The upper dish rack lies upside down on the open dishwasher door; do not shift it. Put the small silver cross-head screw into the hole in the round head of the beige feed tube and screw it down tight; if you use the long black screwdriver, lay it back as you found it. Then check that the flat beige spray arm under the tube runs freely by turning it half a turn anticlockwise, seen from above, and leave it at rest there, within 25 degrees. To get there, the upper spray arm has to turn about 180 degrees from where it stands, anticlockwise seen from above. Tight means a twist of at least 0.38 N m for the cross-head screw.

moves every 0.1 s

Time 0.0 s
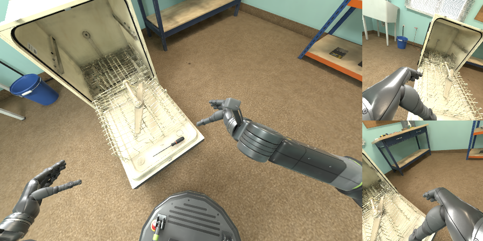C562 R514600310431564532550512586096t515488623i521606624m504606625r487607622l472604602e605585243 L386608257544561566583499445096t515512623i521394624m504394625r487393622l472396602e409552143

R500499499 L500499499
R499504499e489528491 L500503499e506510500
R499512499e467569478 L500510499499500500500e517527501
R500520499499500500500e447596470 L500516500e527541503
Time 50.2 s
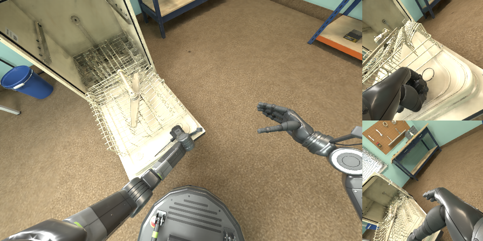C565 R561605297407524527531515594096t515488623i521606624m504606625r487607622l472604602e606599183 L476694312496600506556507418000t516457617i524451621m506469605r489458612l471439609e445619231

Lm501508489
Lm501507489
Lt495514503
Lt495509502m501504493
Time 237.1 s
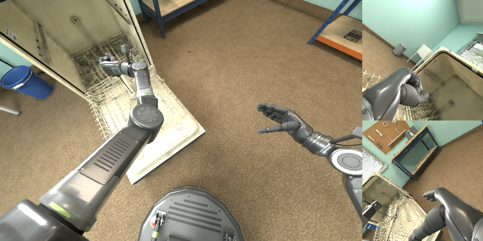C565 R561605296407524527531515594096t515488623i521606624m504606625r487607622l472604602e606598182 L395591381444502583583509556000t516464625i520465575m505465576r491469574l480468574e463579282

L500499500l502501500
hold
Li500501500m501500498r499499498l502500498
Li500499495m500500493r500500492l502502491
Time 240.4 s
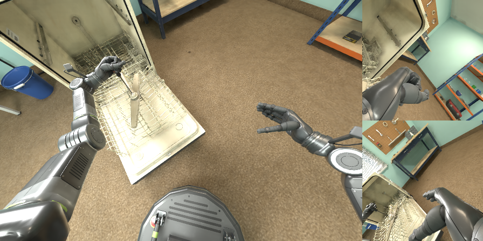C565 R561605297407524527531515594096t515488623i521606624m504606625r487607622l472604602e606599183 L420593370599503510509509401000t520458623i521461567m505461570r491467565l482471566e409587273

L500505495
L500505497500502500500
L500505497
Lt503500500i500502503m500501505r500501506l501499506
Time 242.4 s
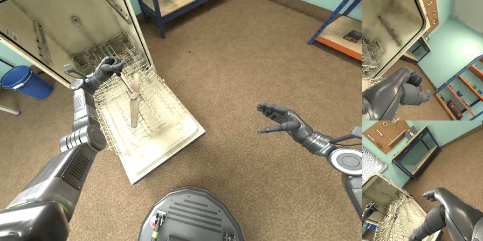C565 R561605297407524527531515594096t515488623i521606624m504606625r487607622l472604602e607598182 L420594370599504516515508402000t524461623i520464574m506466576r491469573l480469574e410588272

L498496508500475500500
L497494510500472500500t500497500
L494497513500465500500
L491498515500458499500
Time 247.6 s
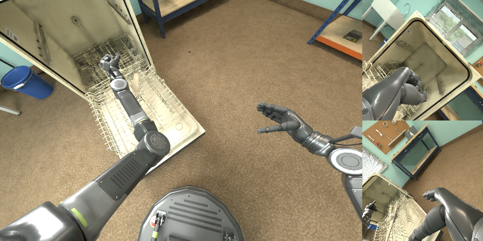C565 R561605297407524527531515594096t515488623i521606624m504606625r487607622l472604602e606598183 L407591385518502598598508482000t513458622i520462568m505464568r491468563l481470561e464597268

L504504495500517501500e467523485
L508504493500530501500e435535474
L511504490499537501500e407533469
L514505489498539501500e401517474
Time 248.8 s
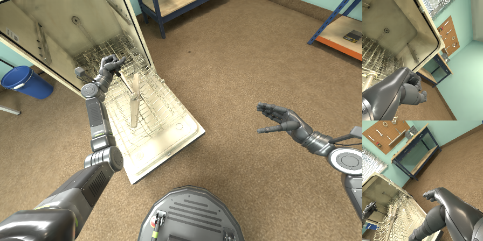C565 R561605297407524527531515594096t515488623i521606624m504606625r487607622l472604602e606598183 L418592378582503557557508418000t513458622i520461568m505463567r491467564l481470561e419605258

L503505490500525501500i499496498m500494502r499497498
L503505487500531500500i499498496m500495500r500498496
L501505486500530500500i500500493m500497497r500499492
L500506487500528501500
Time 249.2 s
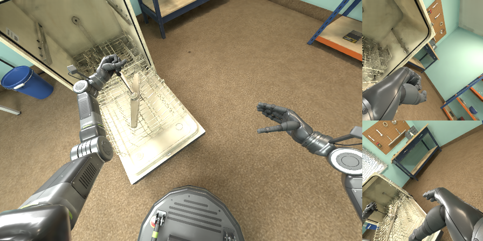C565 R561605297407524527531515594096t515488623i521606624m504606625r487607622l472604602e606598183 L420592373597503526525508404000t513457622i519459569m506460570r491466566l482470562e411595267

L499505489500521501500
L499505492
L499505495501504501500
hold
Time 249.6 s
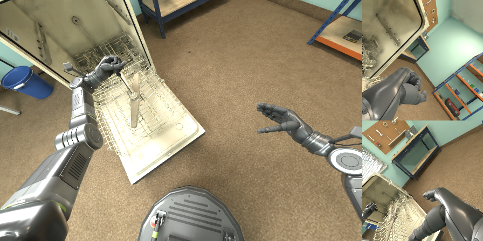C565 R561605297407524527531515594096t515488623i521606624m504606625r487607622l472604602e606599183 L420592370600503509509508401000t513457622i519460568m506461569r491466565l482470562e408586273

hold
Lt511502501i500502504m500501506r500500507l501499507
Lt516504501m500499508r500499509l501498509
Lt516504500i500502504m500498509r500498509l500497509
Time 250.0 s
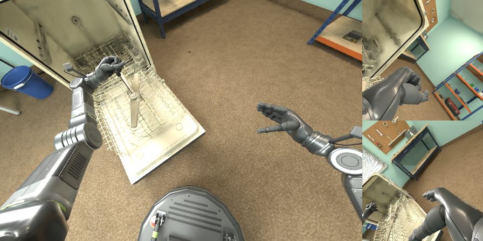C565 R561605297407524527531515594096t515488623i521606624m504606625r487607622l472604602e606598183 L420593369600504508508508401000t522459623i520462571m506461574r491466571l482470568e408585273

Lt511502500i500502504m500500507r499499507l499496509
Lt505500499i500503503m500503503r500502504l500499505
L501498498i499503502m500504500r500504502l501501503
Li499503502m500503499r500504501l501502502
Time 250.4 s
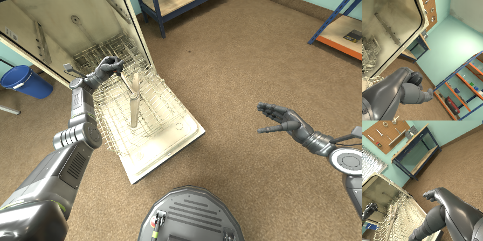C565 R561605297407524527531515594096t515488623i521606624m504606625r487607622l472604602e607598182 L420594369600504507507509401000t532462622i519464575m506463580r491467578l481468576e408584273

Lt500498499i500503502m500503499r500503503l500500504
Li501502503m500502500r500502504l500498505
Li501502503l500498505
Li500502503m500501501r500500501
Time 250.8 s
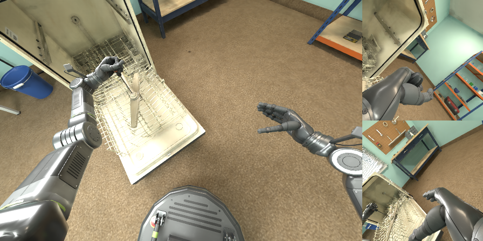C565 R561605297407524527531515594096t515488623i521606624m504606625r487607622l472604602e607598182 L420594369600504507507509401000t533462621i520466578m506466579r491470582l480468581e408584273

Lt500499500i500502503l501499502
Ll501499501
Lt499499501
hold
L500499498t499498501
Lt499498501
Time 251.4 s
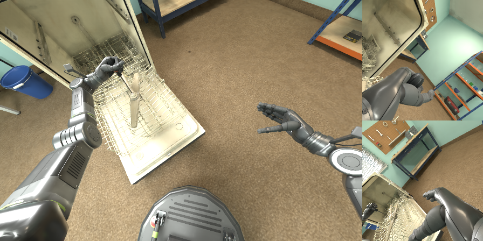C565 R561605297407524527531515594096t515488623i521606624m504606625r487607622l472604602e607598182 L420594369600504507507509401000t534466623i519467579m506466580r491470583l480467583e408584273

L501499498
Lt499497500
Lt499497500
hold
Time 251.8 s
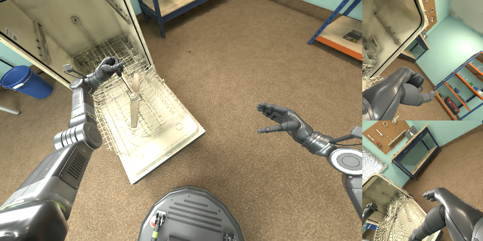C565 R561605297407524527531515594096t515488623i521606624m504606625r487607622l472604602e607598182 L420594369600504507507509401000t534469625i519466579m506466580r491470583l480467583e408585273

L500498501500495500500t499497500
L499497505500485500500
L498497508500478500500
L498496509500475499500
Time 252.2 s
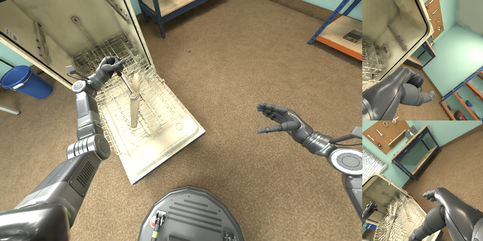C565 R561605297407524527531515594096t515488623i521606624m504606625r487607622l472604602e607598182 L420593372596504528528509404000t534469625i519466579m506466580r491470583l480467583e411594266

L496496512500469499500
L492498515499459500500
L489497513500458500500
L490494508502465500500e531517488
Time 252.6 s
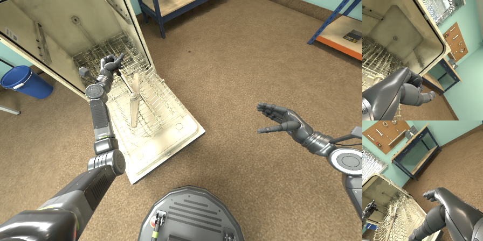C565 R561605297407524527531515594096t515488623i521606624m504606625r487607622l472604602e606598182 L415592380569504573572508431000t534469625i519466579m506466580r491470583l480467583e421607255

L491493505502471500500e547509501
L491494505501472500500e569500514
L488495506501466499500
L484498506500460499500
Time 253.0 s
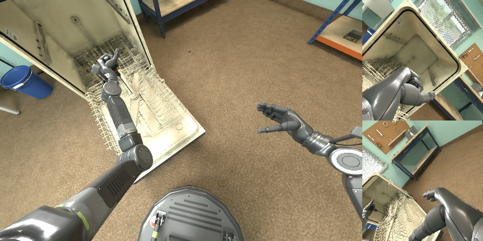C565 R561605297407524527531515594096t515488623i521606624m504606625r487607622l472604602e606598182 L408590382531502595595509469000t534469625i519466579m506466580r491470583l480467583e446607259

L485500505499458499500
L488500503499458500500e562434542
L490500501499459500500e529444536
L490501499499462499500e501462530
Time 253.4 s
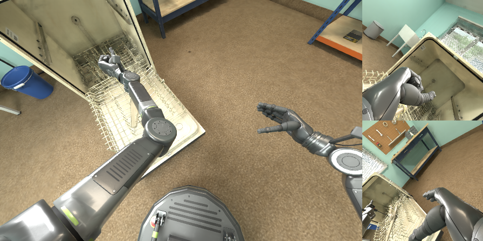C565 R561605297407524527531515594096t515488623i521606624m504606625r487607622l472604602e606598182 L399590383474501597596509525000t534469625i519466579m506466580r491470583l480467583e472586274

L488501498499466498500e479475527
L489501497499471498500e466481526
L493499498499482499500e472487518
hold
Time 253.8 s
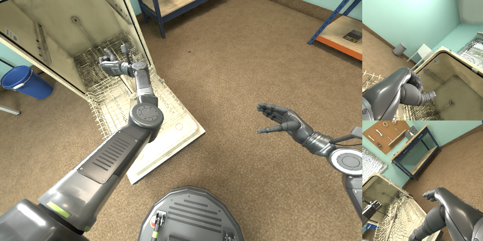C565 R561605297407524527531515594096t515488623i521606624m504606625r487607622l472604602e606598182 L395591381444503583583508556000t534469625i519466579m506466580r491470583l480467583e463578283

hold
hold
hold
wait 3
L499498500
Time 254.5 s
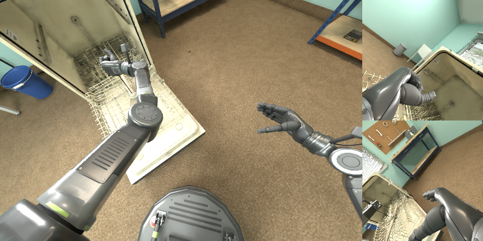C565 R561605297407524527531515594096t515488623i521606624m504606625r487607622l472604602e606598182 L395591381444503583583508555000t534469625i519466579m506466580r491470583l480467583e463578283

hold
hold
hold
Li500500494m500500492r500502492l502503493
Lm500501491r500503489l502504491
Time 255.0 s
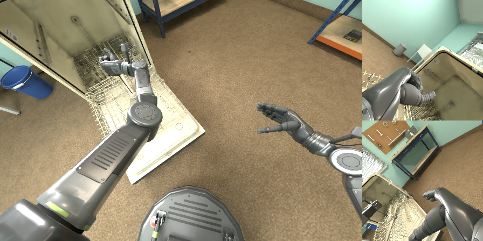C565 R561605297407524527531515594096t515488623i521606624m504606625r487607622l472604602e606598182 L395590382444503583583508555000t534469625i519466578m506466576r491471578l480469579e462577283

Li500500494m500500492r500503490l502504491
Li500500494m499499493r500500493l503503491
Li500500494m499499493r500499495l503502491
Lr500498496l503501491
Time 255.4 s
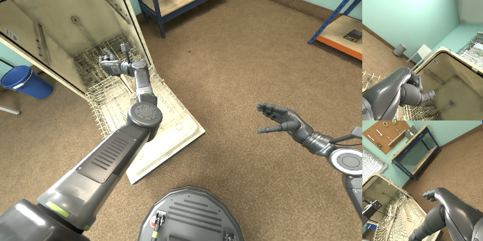C565 R561605297407524527531515594096t515488623i521606624m504606625r487607622l472604602e606598182 L395590382444503583583509555000t533468625i520464574m505467570r492472569l481472569e462577283

Lt501498499i500499495m500498495r499498496l503500491
Lt502499499i500499496r499497497l504500492
Lt505499498i500498496m500496498r499497497l503499493
L500500498t506499498i500498496m500495500r498497498l503498495
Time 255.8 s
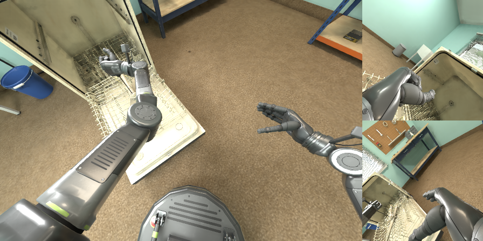C565 R561605297407524527531515594096t515488623i521606624m504606625r487607622l472604602e606598182 L395590382444502583583509555000t536466623i520463569m505465568r491470566l482472564e462578283

Lt502499499m501494501r498497497l502498496
hold
L500500499t488498501i501498497m500498495r500498496
L500502499t482497501m499500492
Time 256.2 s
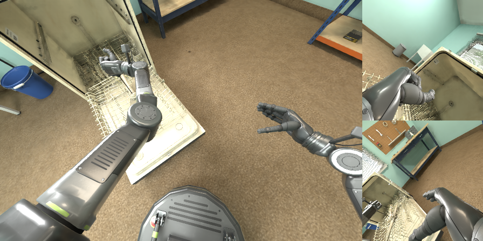C565 R561605297407524527531515594096t515488623i521606624m504606625r487607622l472604602e606598182 L395590382444502583583509556000t531465623i520462568m506462569r491469566l482471564e462578283

L499507498t481497500i501498497m499500492
L501509499499506499500t490497499i501498497m499500491r499498497e501513492
L506509501499517499500t504498498e512528479
L511509504499527499500t517498498i500498496l501499496e516537470
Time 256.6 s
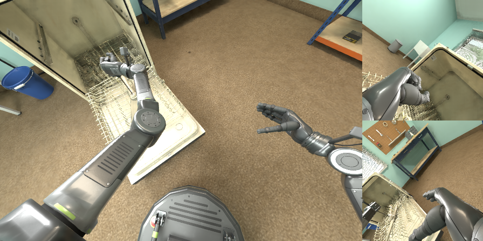C565 R561605297407523527531515594096t515488623i521606624m504606625r487607622l472604602e606599183 L396591383456503590590508544000t522462623i521462567m505463567r492469565l483471564e463582281

L515508503499534499500
L516507502500538500500
L518507499501541500500
L518506497501542501500t498498500i500497498m500496498e473537474
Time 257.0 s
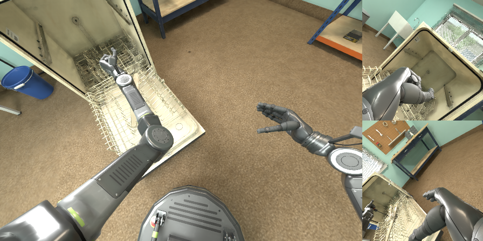C565 R561605297407524527531515594096t515488623i521606624m504606625r487607622l472604602e606598183 L405591385506503600599508494000t534462622i520462567m505463567r491469565l482471563e467592271

L517505494501543501500t496498500i499497498e442547468
L515506492500543500500t494498500m500496499e409549463
L515508489500544500500t492498500i499497497m500497497e395535466
L515509487499543501500t493498500i499498496m500498495
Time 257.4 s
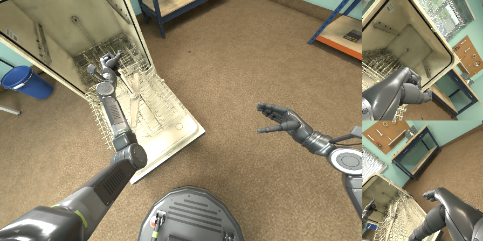C565 R561605297407524527531515594096t515488623i521606624m504606625r487607622l472604602e606598183 L414591382558503581581508442000t527461622i519460568m506461569r491468566l482471564e441607260

L513510484499542501500t493498499i500499494m500500492
L510510482500544501500
L507510481501543500500
R499499500 L503510483501536500500t512500499i501498496m499498495
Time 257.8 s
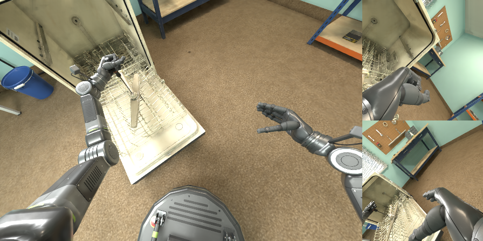C565 R561605297407524527531515594096t515488623i521606624m504606625r487607622l472604602e606599183 L419591375592503538538508408000t522460621i520461568m506462568r491468566l483471564e416601263

L501511485500530500500m499498494
L501511487500527500500t512500499i502499495m499499494
L500510489501520500500t510499499i501499495m499499493
Lt506499499i500499494m499499492
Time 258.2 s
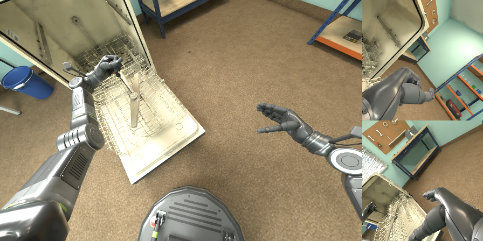C565 R561605297407523527531515594096t515488623i521606624m504606625r487607622l472604602e606598183 L420592370599504510509509401000t538463621i521461567m506462567r492468566l483471564e408587273

L499510496500504500500t501498499
hold
hold
Lt497518503i500502503m500501506r500500508l500499507
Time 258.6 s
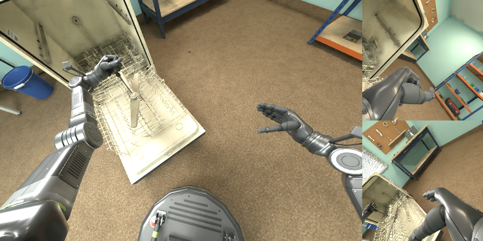C565 R561605297407523527531515594096t515488623i521606624m504606625r487607622l472604602e606598183 L420592370600504509508508401000t537462620i521461567m505462567r492468567l483472564e408585274

Lt492515503i500502504m500499509r500498509l500497509
Lt488512502i500502504m500499509r499498510l500497509
L500500497t486505501i500502504m500498509r500500506l500497508
Lt489506500i500503502m500502503r500503503l501500504
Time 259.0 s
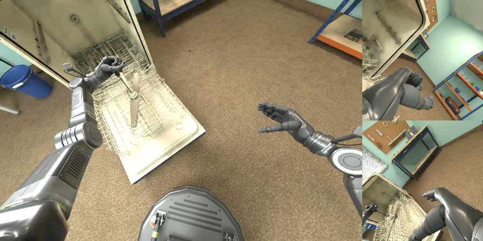C565 R561604296407524527531515594096t515488623i521606624m504606625r487607622l472604602e607598182 L420594369600504508507508401000t524478623i521464574m505461579r491467578l482469576e408585273

R500499499 L501497497t495508500i500504501m500504501r500504502l501501503
Lt505507500i500504501m500505500r500503502l502502502
Lt509505500i499502503r500502502l502501503
Li499501505r500501502l501498505
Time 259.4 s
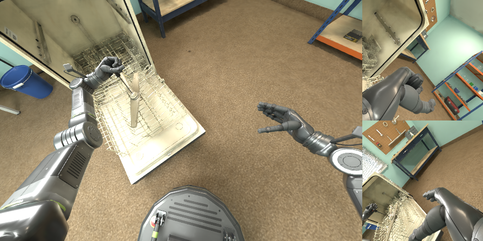C565 R561604297407524527531515594096t515488623i521606624m504606625r487607622l472604602e607598182 L420594369600504507507508401004t527486623i521468576m505466580r492470581l482471579e408585273

R500500499 Lt505501499i499500505r500500501l500497504
Ll499496503
hold
Lt501500500
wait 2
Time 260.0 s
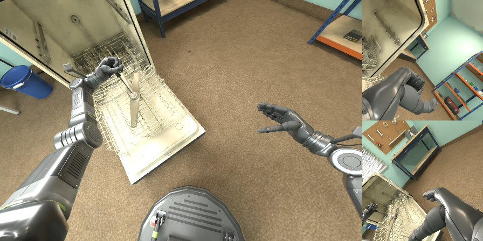C565 R561604296407524527531515594096t515488623i521606624m504606625r487607622l472604602e607598182 L420594369600504507507508401004t531487623i520468580m505467580r492470582l480468583e408584273

L502500498
Lr499500500
hold
hold
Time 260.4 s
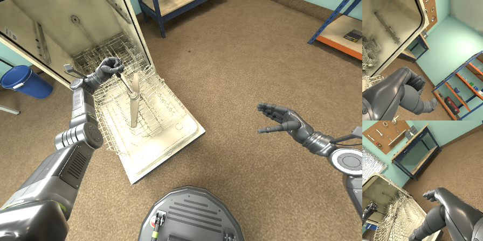C565 R561604296407524527531515594096t515488623i521606624m504606625r487607622l472604602e607598182 L421594369600504507507508401004t531486623i520468580m505467580r491470582l479467583e408585273

L499498503500491500500
L498496507500481500500
L498496508500476500500
L497495509500473500500
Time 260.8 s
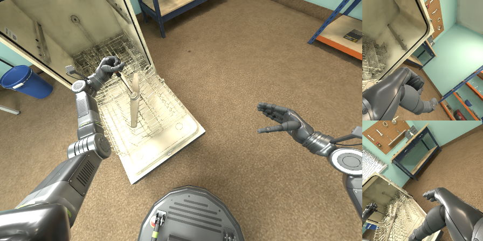C565 R561604296407524527531515594096t515488623i521606624m504606625r487607622l472604602e607598182 L420593372596504528527508404004t531486623i520468580m505467580r491470582l479467583e412596265

L494497513500465500500
L491498515500458500500
L490497512501459499500
L490495508502465499500
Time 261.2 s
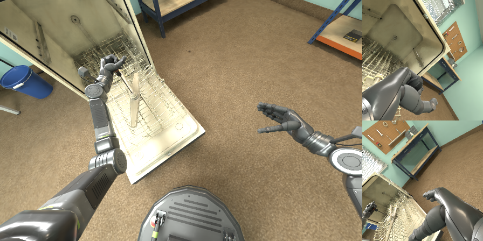C565 R561605297407524527531515594096t515488623i521606624m504606625r487607622l472604602e607598182 L415592379569504572571508431004t531486623i520468580m505467580r491470582l479467583e424607255

L490495507502469500500
L488495507501467500500
L484496506500462499500
L484498504499458499500
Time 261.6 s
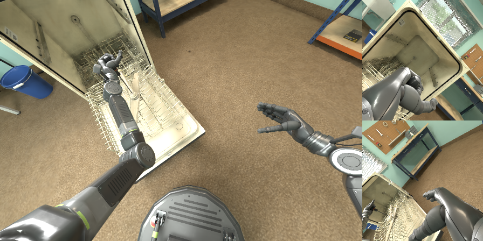C565 R561605297407524527531515594096t515488623i521606624m504606625r487607622l472604602e607598182 L407590383528502596595509472004t531486623i520468580m505467580r491470582l479467583e454604262

L487501503499457500500e566440539
L489502502499458500500e533447534
L488502499499462499500e504463529
L489501498499467498500e484475526
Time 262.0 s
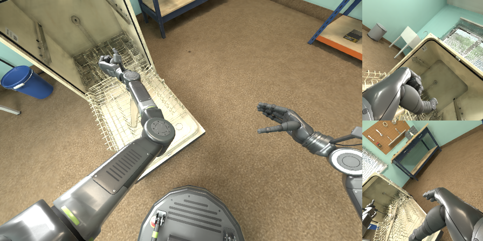C565 R561605297407524527531515594096t515488623i521606624m504606625r487607622l472604602e606598182 L399591383472502596596509528004t531486623i520468580m505467580r491470582l479467583e470585275

L489500498499469498500e468479527
L492499498499478499500e468483522
hold
L499499499499498500500
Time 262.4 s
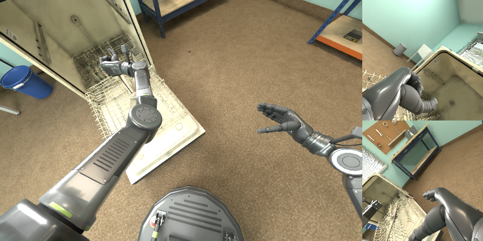C565 R561605297407524527531515594096t515488623i521606624m504606625r487607622l472604602e606598182 L394591382444503583583508556004t531486623i520468580m505467580r491470582l479467583e461579283

L500498500
hold
Li499499495m500500492r501502491l502503493
Lm500501492r501503489l502505491
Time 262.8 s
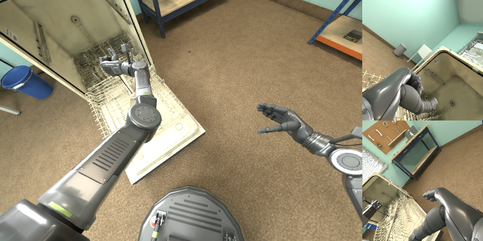C565 R561605297407524527531515594096t515488623i521606624m504606625r487607622l472604602e606598182 L395591382444503583583509556004t531486623i520468579m505467578r491470580l480468581e461579283

Li500499495m500500493r501503490l502504491
Li500499496m500499494r500500493l503503491
Li500498496m500499494r500499495l503502491
Li500498496m500498495r499498496l503501491
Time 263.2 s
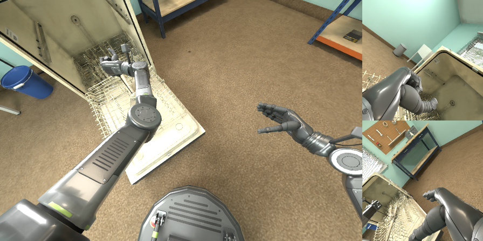C565 R561605297407524527531515594096t515488623i521606624m504606625r487607622l472604602e606598182 L395591382444503583583509556005t531486623i519466572m506467569r492472569l482473569e461579283

Li501498496m500497496r499497497l503500492
Li501498497m500496498r499497497l503498495
Li501497497m500495499r499497497l502496498
L500499499m499495500r499497497l501495501
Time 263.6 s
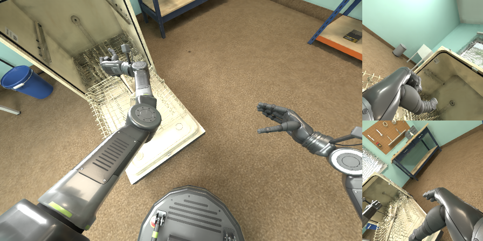C565 R561605297407524527531515594096t515488623i521606624m504606625r487607622l472604602e606598182 L395591382444503583583509555007t531486623i520463569m506465568r491469566l482472563e461579283

Li500497497m499495500r499497496l500495502
Li500498496m499496498r499498495l499495502
hold
Lt510500498i500498496m501498495
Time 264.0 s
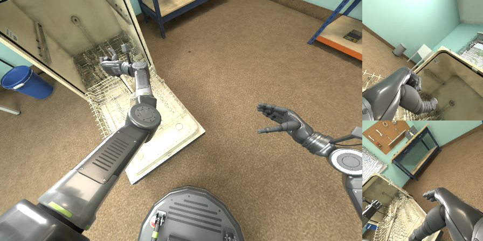C565 R561605297407524527531515594096t515488623i521606624m504606625r487607622l472604602e606598182 L395591382444503583583509555010t531486623i520461568m505462569r491467565l480467566e461579283

Li500498495m502499493l501499498
L499500498i500499495m502500492
L499504498i500499494m502500492l501499497
L501507499499503500500m501499492e497509496
